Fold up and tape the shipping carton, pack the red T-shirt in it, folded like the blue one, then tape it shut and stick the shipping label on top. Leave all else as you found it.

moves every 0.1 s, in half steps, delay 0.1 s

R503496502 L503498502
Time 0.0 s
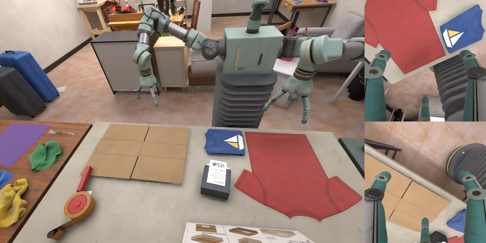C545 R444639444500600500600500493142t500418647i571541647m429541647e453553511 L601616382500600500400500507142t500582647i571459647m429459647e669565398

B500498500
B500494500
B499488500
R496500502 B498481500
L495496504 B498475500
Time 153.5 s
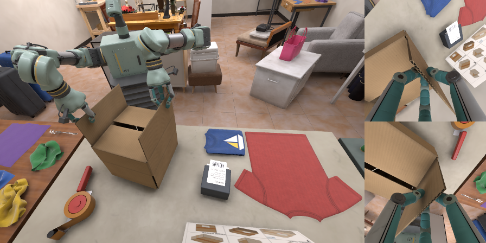C545 R402603366505598517404500529001t500491647i504505646m491505644e350555406 L475603382512595470595480476001t500511647i506495646m494495646e515563450

R522492510i491492493m507496496 L522492510
R524492511 L525492510
R528494512 L527494511
R530496513 L529494510
R530496513 L531496511
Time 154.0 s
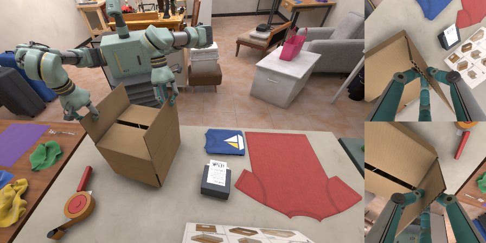C545 R407602367505598517404500529001t500491647i504505646m492506644e354555406 L480602383512594469595480476001t500511647i506495646m494495646e518562453

R531498514 L533496513
R531498514 L531498514
R530500513 L530498513
R528500512 L528498512
R527502511 L527498511
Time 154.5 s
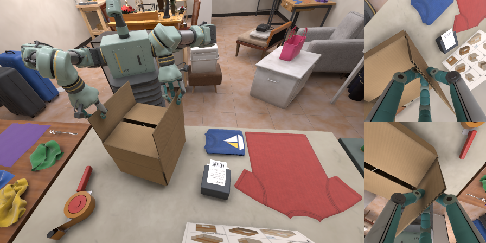C545 R414602369505598517404500529001t500491647i504505646m492506644e359555405 L487602385512594469595480476001t500511647i506495646m494495646e523563457

R525502510 L525500510
R520502509 L522502507
R516502508 L517502507
R510502507 L511504505
R505504506 L505504503
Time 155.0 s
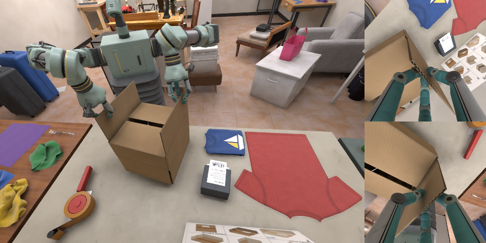C545 R419603371505598517404500529001t500491647i504505646m492506644e362556405 L492603387512595470595480476001t500511647i506496646m494495646e525564460

R501506506 L502506504
R499508504 L499508504
L498506503
hold
hold
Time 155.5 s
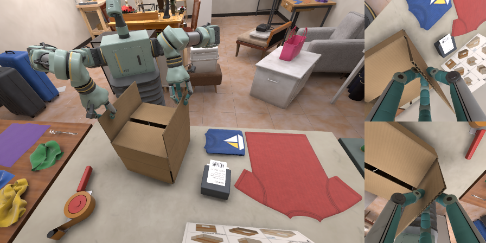C545 R420604371505598517404500529001t500491646i504505646m492506644e362556405 L492605387512594469595480476001t500511647i506496646m494495646e526565460

hold
hold
R495500504
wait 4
Rt500505498i495496497m503497498 Lt500495497i495504496m506505496
Rt500499500i499500500m501500500 Lt500518502i516492503m484492503
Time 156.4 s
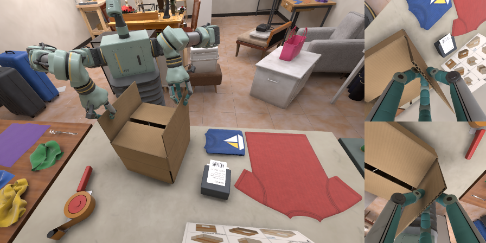C545 R419604371505598517404500529001t500491647i504506646m492506644e362557405 L492605387512595470595480476001t500511647i506496646m494495646e526565460

Rt500498500i501501500m499501500 Lt500542502i539479503m461479503
Rt500497500i503501500m498501500 Lt500546500i543476502m457476502
Rt500497500i503501500m496502500 Lt500532498i536479498m464479498
Rt500492500i510504500m492504501 Lt500517497
Rt500484500i518508500m484508502
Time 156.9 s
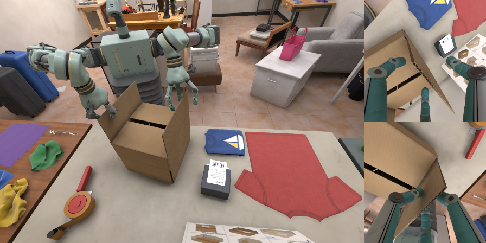C545 R419605371505598517404500529008t500487647i507507646m489508644e362557405 L492605387512595470595480476098t500558647i549472648m451472648e526565460

Rt500478500i523511501m478512502
Rt500481500i520509501m482510501
Rm490505500 Li501500500
Rm497501500
hold
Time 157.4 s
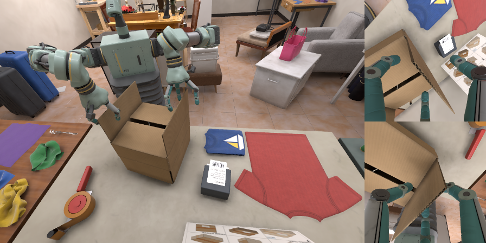C545 R419605371505598517404500529059t500462647i532518647m467519646e362557405 L492605387512594470595480476110t500563646i555468646m445468647e526565460

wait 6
L501498503
hold
hold
hold
R499494502
R499488502498500499500 L496496502
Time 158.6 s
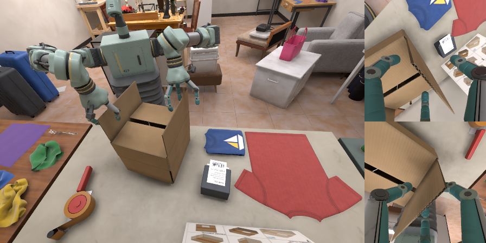C545 R419604371505598517404500529061t500461647i533519647m467519647e362557405 L493605387512594470595480476110t500563646i555468646m445468647e526565460

R498476503498500496500 L493498503503500502500
R496466502496500495500 L491498503506500502500
R495452504496500492500 L488498504508500503500
R495444504497500491500 L486498503509502504500
R495442504495502489500 L484498502511502505500
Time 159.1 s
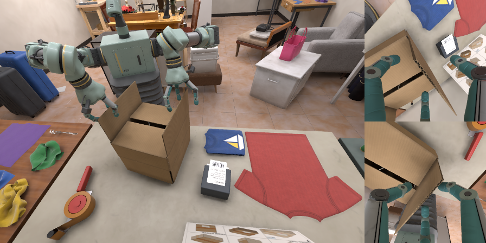C545 R419597371509599515404504529061t500461647i533519647m467519647e361553406 L491605387510596474595483475110t500563646i555468646m445468647e525565458

R497448505495502489500 L482498502512502503500
R497460505493502486500 L482500502512500503500
R495472504492502483500 L482500502512500503500
R489482505492502480500 L482500502511500505500
R487486505490502479500 L481500504513502506500
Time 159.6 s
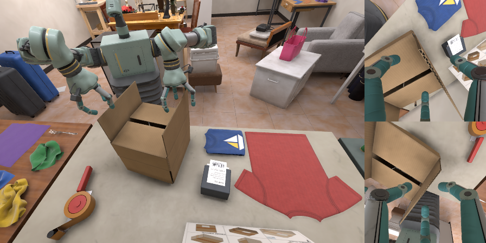C545 R419589371518598510406514530061t500461647i533519647m467519647e356551408 L488606387507598481596488473110t500563646i555468646m445468647e522564456

R483490508490502476500 L483500503514502505500
R480490511488502475500 L481500504514502505500
R475492512488502475500 L482498505512502503500
R472492512488502475500 L482498505511502505500
R469492513488502475500 L483500503511500505500
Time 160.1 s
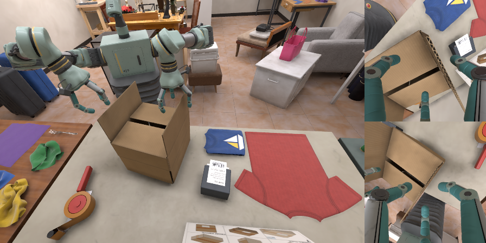C545 R415588372537593501411535529061t500461647i533519647m467519647e337556407 L484606388503600492595495471110t500563646i555468646m445468647e517563452

R471494514490502476500 L486500503511500505500
R474496514490502479500 L489500502509500504500
R478498511492502483500 L491500503508502503500
R484498509495502489500 L493500503506500502500
R488498507497500493500
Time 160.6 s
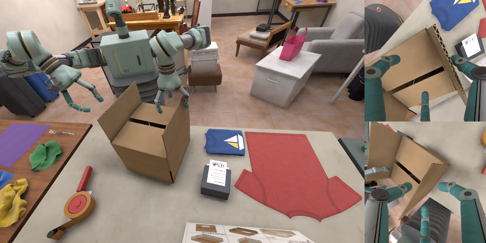C545 R410587373549587495417549528061t500461647i533519647m467519647e325562408 L481607388500600498595499470110t500563646i555468646m445468647e514562450

R495498507498500496500 L498498503502500501500
hold
hold
R501498503
hold
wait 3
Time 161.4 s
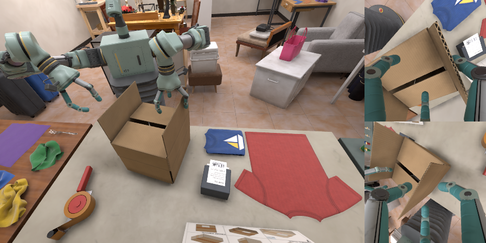C545 R409587374551586494418551527061t500461647i533519647m467519647e322564409 L481607388500600500595500470110t500563646i555468646m445468647e513562449

R503496502 L502498504
hold
hold
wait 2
R499496504499500497500t500506500i495497500m504498500
R499498504498500496500
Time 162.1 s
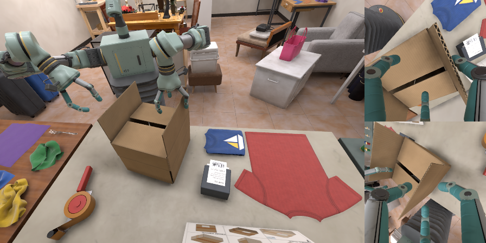C545 R410587374552585494419551527059t500463647i533519647m467519647e322564409 L481607388500600500595500470110t500563646i555468646m445468647e514562449

R498500506496500492500t500506500i495497500m504498500
R497500508493502488500t500506500i495497500m504498500
R495500507492502483500t500506500i495497500m504497500
R493502507491502477500t500506500i495497500m504497500
R493508507489502473500t500506500i495497500m504497500
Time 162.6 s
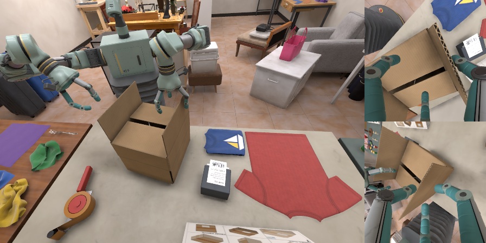C545 R409587374559580490424560526041t500473647i525514647m474515646e317568410 L481607388500600499595500470110t500563646i555468646m445468647e514562449

R493510507488502472500t500506500i495497500m504498500
R495514507486502471500t500506500i495497500m504498500
R495516507486504471500t500506500i495497500m504498500
R497518505486504471500t500506500i495497500m504498500
R497520505486502471500t500506500i495497500m504498500
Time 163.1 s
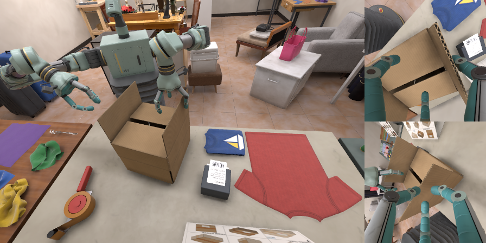C545 R408590375573566482438575521027t500481647i518510647m479512646e308578412 L481607388500600500595500470110t500563646i555468646m445468647e514562449

R498522506489502470500t500506500i495497500m504498500
R498526506489502470500t500506499i495497499m504498500
R499528504486502471500t500506499i495497499m504498500
R501530503488502472500t500505500i495497500m504497500
R508532503489502478500t500504500i496498500m504497500
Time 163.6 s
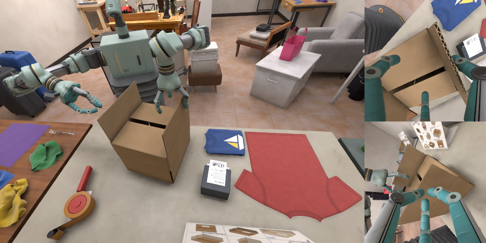C545 R408596375586545475457589513009t500491646i510506647m485509647e298592418 L481607388500600500595500470110t500563646i555468646m445468647e513562449

R516536501492502483500t500504500i496498500m504497500
R526538498t500504500i495497500m505498500 L502498504
R531540494i495497500m505498500
R529530493m505498500
R522520496m505497500
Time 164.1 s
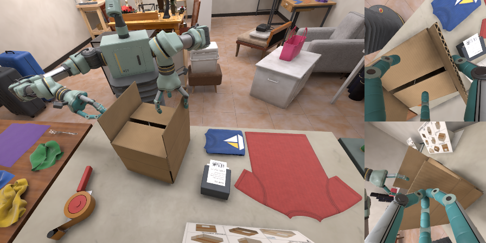C545 R412603374589537473464593511001t500494648i507505648m490506647e298598419 L481607388500600500595500470110t500563646i555468646m445468647e514562449

R513508499m505497500
Rt500504498i494496497m503498498
Rt500506497i491495495m506496496
Rt500508495i489493493m508495494
Rt500512494i485491490m512493492
Rt500512494i484490490m513492492
Rt500512494
Ri485490490
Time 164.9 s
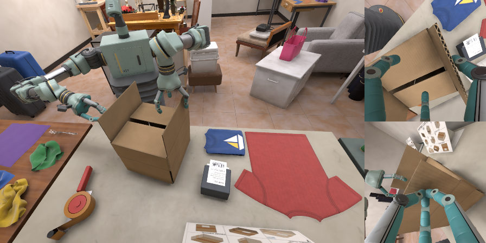C545 R414605373589537472464593511000t500495647i505504648m493504647e300600417 L481607388500600500595500470110t500563646i555468646m445468647e514562450

R503496502t500511494m512493492 L498498503
R505496503i486491491 L497496505501500503500
R508496503501500503500i486491490 L494496505502500504500
R511496502 L494494505501500506500
R513496499501500503500i485490490 L491494506503500507500
R514498500501500503500m512492492 L491492506503500507500
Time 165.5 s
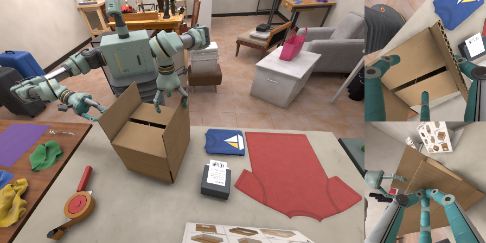C545 R416605373588538473463592511000t500495647i506504648m494504646e301599416 L480606389497600501595503470111t500564646i555468646m445468647e513562449

R514498500502500504500 L490492508502500508500
R514500500501500506500 L488494507502500508500
R516500498 L490494508502500508500
R517500500499500504500 L488494507503500509500t500498501
R517500500502500504500 L488494507503500509500t500497501
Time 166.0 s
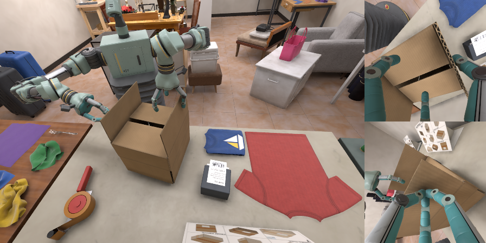C545 R418605372587541473461591512000t500495647i506504648m494504646e303599414 L477605389492600502595508470112t500566646i555468646m445468647e514563449

R516500498502500504500 L487494505503500509500t500496501
R517502500502500504500t500511494 L487494505504500512500t500495500
R517504500501500506500 L488496504504502512500t500494500
R517504500501500506500 L489496505504502512500t500493500
R518504498501500506500 L489496505504502512500t500492501
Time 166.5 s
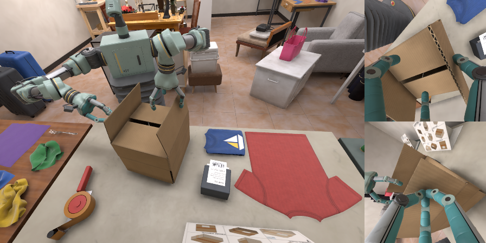C545 R421606371586544473458590513000t500495647i506504648m494504646e306598412 L475604390484599505594516471113t500567646i555468646m445468647e514564449

R518504498503500507500 L487496505504500515500t500492501
R518504498503500507500 L487496505504500515500t500491501
R517504500503500507500 L487498505503502514500t500490501
R517504500501500506500 L488498507504502512500
R517504500501498506500 L489498505504502512500t500489501
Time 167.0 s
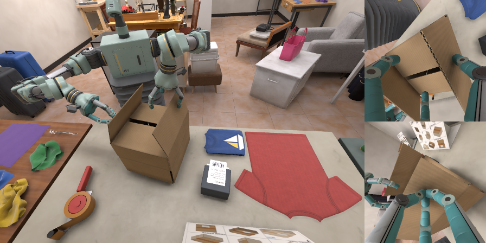C545 R424607370584548474454588514000t500495647i506504648m494504646e310596409 L473604390475596507592526472112t500566646i555468646m445468647e514566448

R519504501501498506500 L489498505504502515500
R519504501501498506500 L489500505504502515500t500489501
R519506501501500506500 L489500505503502514500
R519506501503500507500 L489500505503502514500t500491501
R519506501 L488502507504502512500
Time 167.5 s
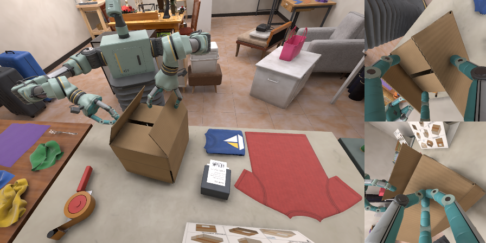C545 R427608369581552474450586515000t500495647i506504648m494504646e314594407 L471603391466594510590535472110t500563646i555468646m445468647e515568448

R517506500502500504500 L488504507502502511500
R517508500502498504500 L488504507503500509500t500492501
R517508500501498506500 L488506507
R517508500501498506500 L487506505
R517508500501500506500 L487508505501502503500
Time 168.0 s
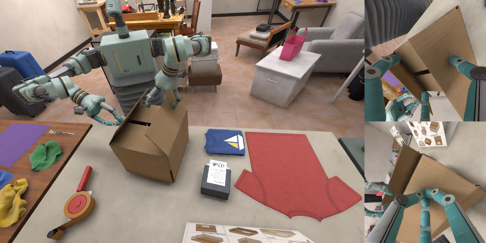C545 R429610368580555475447583516000t500495647i506504648m494504646e317593406 L469604392462592511588540474109t500561647i555468646m445468647e516571448

R517508500502500504500 L486510507t500494501
R517508500504500505500 L486510507t500495501
R516508501 L487510505
R516510501501500506500 L488510507t500496500
R514510500501500506500 L488512507
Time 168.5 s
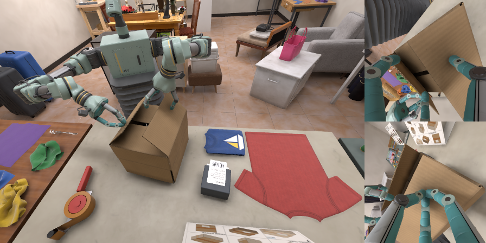C545 R431611368578558476445581517000t500495647i505504648m494504646e320592404 L467606392462592512588540473109t500561647i555468646m445468647e516572447

R516512498501500506500 L488512507t500497500
R514512500501500506500 L491512506
R513512499501498506500 L491512506t500498500
R513512499504498505500 L491512506
R513512499504500505500 L491514506
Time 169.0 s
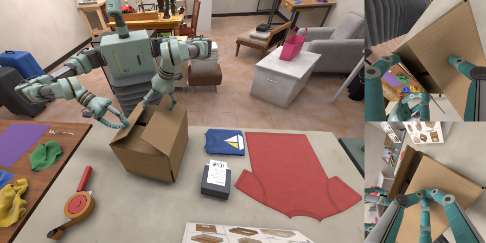C545 R434613367575561476441579518000t500495647i505504648m493504646e323591403 L465607393462592511588540473109t500561647i555468646m445468647e516573447

R513512499502500504500 L491514506t500499500
R513512499501500506500 L491516506500500500500
R511512498501500506500 L492516504t500499501
R510512500501500506500 L492516504499500497500
R510512500502500504500 L492516504498500496500t500499501
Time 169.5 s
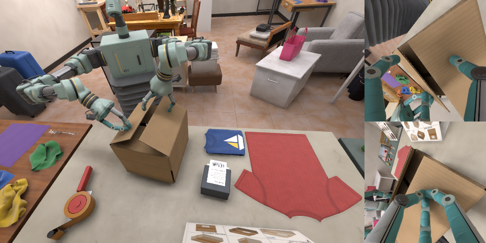C545 R436616367573565477438576519000t500495647i505504648m493504646e327591402 L463610393463592511588538472110t500562647i555468646m445468647e516575447

R508510498502500504500 L491516506497500493500
R507510500502500504500 L491518506498500492500
R507510500 L491518506498500492500t500499500
R507510500501500503500 L494518505498500492500
R507510500501500503500 L494516505497500491500
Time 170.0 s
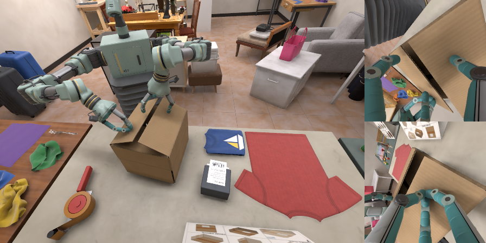C545 R437617366571567478436575520000t500495647i505504648m493504646e329590401 L462613394469595509590532472110t500563647i555468646m445468647e515575446

R507510500501500506500 L494516505497500491500
R506510502 L494518505497500491500t500499500
R504510501 L494518505498500492500t500501500
R504510501501500503500 L494518505500500490500t500500501
R504510501502500504500 L494518505498500489500t500500501
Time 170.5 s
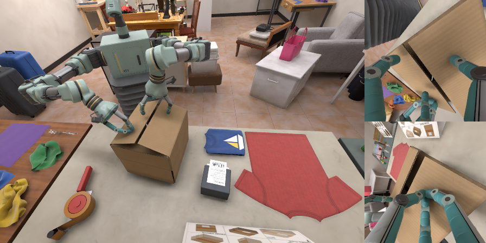C545 R438619366570569478434573520000t500494647i505504647m493504646e331590401 L460616394478597506593523471110t500563647i555468646m445468647e514575445

R504510501 L494518505497500491500t500500501
R504512501502500504500 L497518505497500491500t500500499
R504512501501500506500 L497516505497500491500
R504512501 L497516505498500489500
R504512501 L497518505498498489500
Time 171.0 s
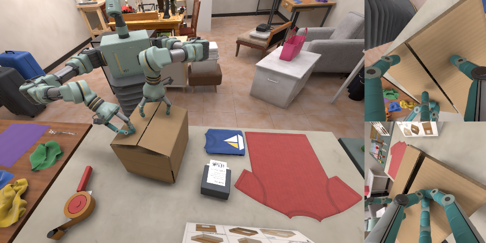C545 R438621366568571479433571521000t500494647i505504647m493504646e332590400 L459618394485599504594515470111t500564646i555468646m445468647e513574445

R504512501502500504500 L498518503497498491500
R504512501 L498518503498500492500t500499501
R503510502502500504500 L498518503498500492500e491514492
R502510501 L498516503498500492500
R502510501501500503500 L499514504
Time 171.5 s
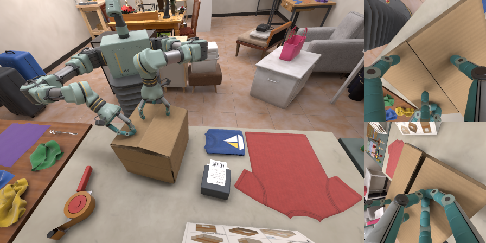C545 R439623366566572480431569521000t500494647i505503648m493504646e334590400 L459622395494600501595506470111t500564647i555468646m445468647e511574443

R502508501 L501510503499500497500
R502506501501500503500 L502508504499500497500
hold
hold
hold
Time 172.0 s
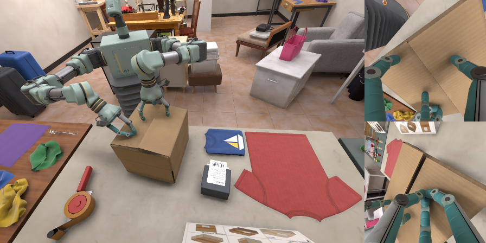C545 R439624366565573480430568521000t500494647i505504647m493504646e334590400 L459623395497600500595503469110t500563647i555468646m445468647e510574443

L502506501
L502510501
L502514501500498500500
L503514502
L502514504501498498500
L502512504
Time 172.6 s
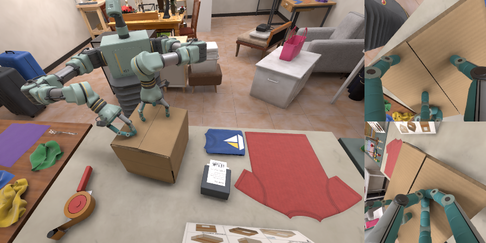C545 R439624366565573480430568521000t500494647i505504647m493504646e334590400 L459624395498600500595502470110t500563647i555468646m445468647e510575443

L502514504501500498500t500501500
hold
L502510504
L503510502
L503510502
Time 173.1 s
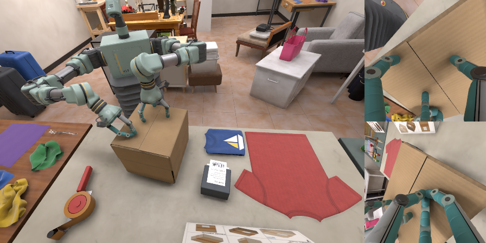C545 R439624366565573480430568521000t500494647i505504648m493504646e334590400 L459625395499600500595501470110t500563647i555469646m445469646e510575442

L503510502
L503510502t500502500
L503510502
L503510502i500499501
L503512502
hold
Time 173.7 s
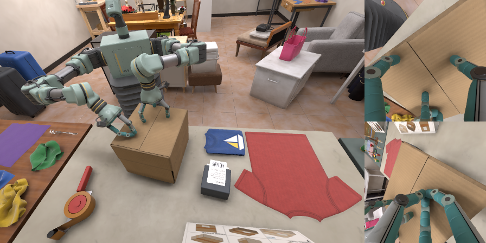C545 R439624366565573480430568521000t500494647i505504648m493504646e334590400 L459626395499600500595501470110t500563647i555469646m445469646e510576442

Lt500503500
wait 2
R501494503t500508495i489492492m509495494 Lm499499501
R499490502t500489500i506503498m493504499 Lt500503500
R493478503t500466501i528515500m474515501
R491468503t500457500i532518500m469518501 Lt500503500
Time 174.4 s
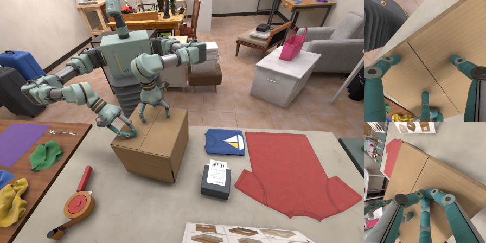C545 R439624366565573480430568521000t500493647i506504647m493504646e334590400 L459626395499600500595501470110t500563647i555469647m445468647e510576442

R486454503i532518500m470518501
R482448502
R476454503499500502500m491505499 Lm499499500
R471464504499498504500 Lt500502500i501499500
R466478504502496508500
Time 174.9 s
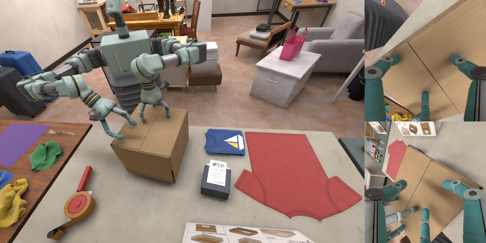C545 R435615366565573480430568521082t500450647i542524647m458524647e332585401 L459626395499600500595501470111t500564647i555468647m445468647e510576442

R458488501503494514500
R449494497503492517500
R443498495502492518500 Lt500501500
R438498492504492519500 Li501498499m499499499
R436498488503490521500
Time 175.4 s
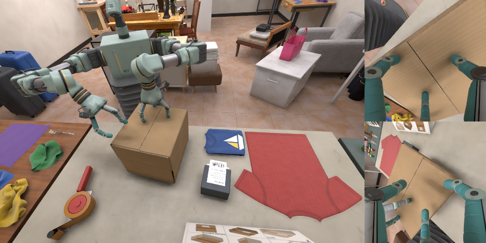C545 R424613365558580484422560518084t500450647i543525647m457525646e327580403 L459626395499600500595501470111t500564647i555469647m445468647e510576442

R434496484503490521500
R433496481503490521500
R431496480503490521500
R433496478503490521500 Li500498501
R434496479503492521500
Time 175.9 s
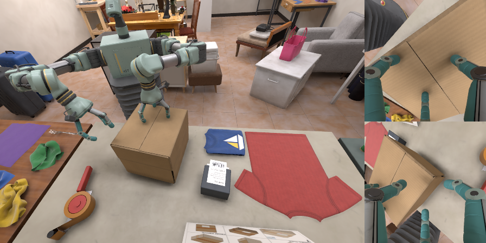C545 R409613361546588490413547513084t500450647i543525647m457525646e324575405 L459626395499600500595501470111t500564647i555468646m445468646e510576442

R437496479503492521500
R440496478503492521500 Lt500501500m499500501
R441498479503490521500
R443502478503490521500 Lt500500499
R441510477503492521500 Li501499500
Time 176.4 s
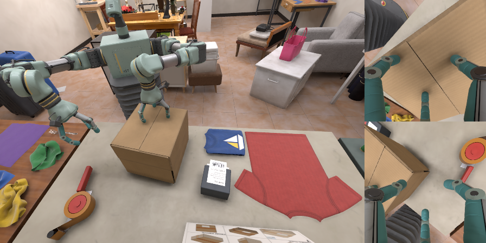C545 R395613356533594494406533508084t500450647i543525647m457525646e325570406 L459626395499600500595501470111t500564647i555468647m445468647e510576442

R440518474501492520500
R439528473501492520500
R441536469502492518500 Lt500500501
R442542468502492518500
R446550468502492518500
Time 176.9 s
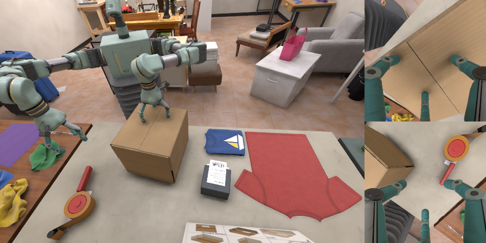C545 R382619350520598497402520502084t500450647i543525647m457525646e326569406 L459626395499600500595501470111t500564646i555468647m445468647e510576442

R451554469501490520500 Lt500500501
R459560472501490520500 Li501500500
R466560475501492520500 Lm499501500
R476564481502492518500
R486566488502494516500
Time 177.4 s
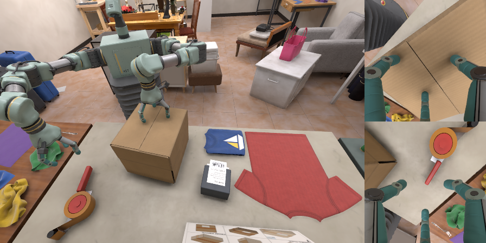C545 R372630344507600499400507496084t500450647i543525647m457525646e330573403 L459626395499600500595501470111t500564647i555468647m445468647e510576442

R494572491
R497576493 L503512502
R499578497
R501576498
R502572501
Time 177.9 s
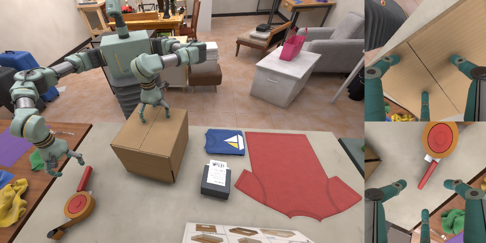C545 R370646341500600500400500494084t500450647i543525647m457525646e333581401 L459626395499600500595501470111t500564647i555468646m445468647e510576442

R503564499 Lt500499500
R503554502
R503542502
R502528501 Lt500499500
R502518501 Lm498501500
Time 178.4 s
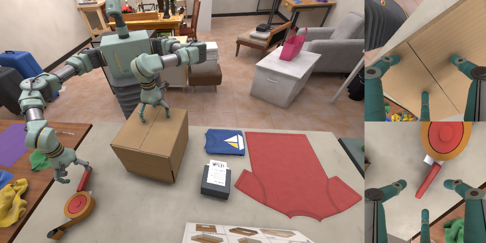C545 R370661341500600500400500494084t500450647i543525647m457525646e334590400 L459626395499600500595501470111t500564647i555468646m445468647e510576442

R502508501 Li501500501
hold
Lm498502500
hold
hold
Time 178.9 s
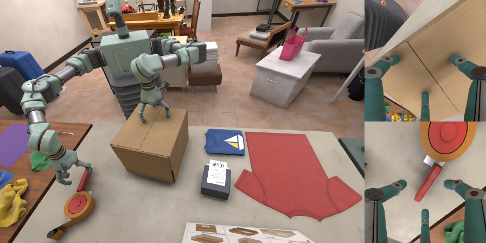C545 R370663340501600500400501494084t500450647i543525647m457525646e334590400 L458626395499600501595501470111t500564646i555468647m444468646e510576442

R501500503
R499504504
R498510503 Lt500498500m500501501
R498512503 Li501500500
R499512502
R501510503501500503500
